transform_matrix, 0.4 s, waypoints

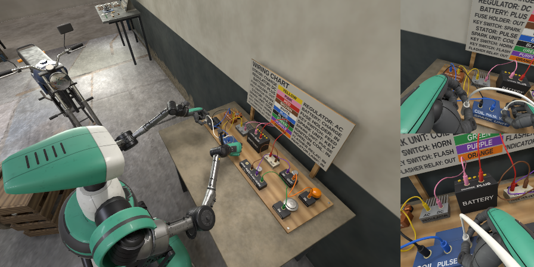R 737 7 47, 39 60 -70, 81 -59 -5, 2, tips 19 35 106, 18 58 108, 7 45 62, -10 43 56, -22 42 51. L 667 150 170, 22 -66 -72, -95 -32 0, 0, tips 19 -35 105, 19 -55 107, 7 -45 63, -10 -43 56, -22 -41 51. Base. Camera 159 -554 984, 38 59 -72, 79 -61 -8
right matrix: 0.442 0.806 0.393 0.737 0.544 -0.589 0.597 0.007 0.714 -0.050 -0.699 0.047; gripper: 0.002; thumb: 0.019 0.035 0.106; index: 0.018 0.058 0.108; middle: 0.007 0.045 0.062; ring: -0.010 0.043 0.056; little: -0.022 0.042 0.051
left matrix: 0.232 -0.946 0.225 0.667 -0.677 -0.323 -0.661 0.150 0.698 0.001 -0.716 0.170; gripper: 0.000; thumb: 0.019 -0.035 0.105; index: 0.019 -0.055 0.107; middle: 0.007 -0.045 0.063; ring: -0.010 -0.043 0.056; little: -0.022 -0.041 0.051
base: 0.000 0.000 0.000

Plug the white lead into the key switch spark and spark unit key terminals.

right matrix: 0.450 0.805 0.387 0.735 0.544 -0.591 0.596 0.008 0.709 -0.058 -0.703 0.042; gripper: 0.000; thumb: 0.019 0.044 0.101; index: 0.020 0.048 0.103; little: -0.021 0.041 0.052
left matrix: 0.233 -0.946 0.224 0.668 -0.677 -0.323 -0.661 0.150 0.698 0.003 -0.716 0.170; thumb: 0.021 -0.051 0.097; index: 0.022 -0.038 0.095; little: -0.021 -0.041 0.051
